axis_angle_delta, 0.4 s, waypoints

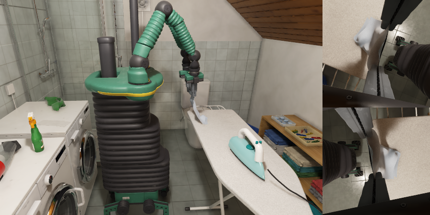R 411 -41 1082, 8 15 -98, 98 15 10, 2. L 397 59 1080, 12 -12 -99, -98 -15 -10, 2. Base. Camera 117 -1337 1524, 5 92 -38, 100 -6 0

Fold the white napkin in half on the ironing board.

right position: -0.9 -0.1 0.5; rotation: -0.32 0.94 0.09 0.9; gripper: 0.0
left position: -0.8 -0.1 0.5; rotation: -0.06 0.99 0.09 0.8; gripper: 0.0
base: 0.0 0.0 0.0
